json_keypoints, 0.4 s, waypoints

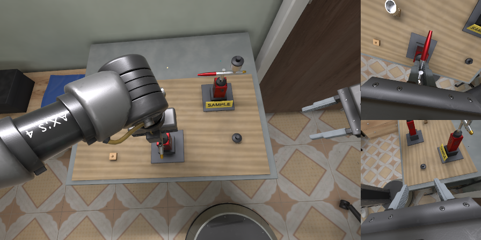R 499 -194 194, 10 66 -74, 99 -14 0, 66. L 552 210 171, 0 1 -100, -6 -100 -1, 11. Camera 386 139 683, 36 1 -93, -17 -98 -8
{"right": {"points": [487.8, -274.1, 283.0, 456.8, -188.3, 194.0, 541.8, -200.5, 194.0]}, "left": {"points": [552.1, 208.9, 291.3, 550.8, 194.0, 171.2, 552.6, 225.2, 171.3]}}

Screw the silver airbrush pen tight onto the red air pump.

{"right": {"points": [487.8, -273.5, 283.0, 456.8, -187.8, 194.0, 541.8, -200.0, 194.0]}, "left": {"points": [552.3, 210.3, 290.9, 544.1, 204.3, 170.9, 560.2, 216.0, 170.9]}}
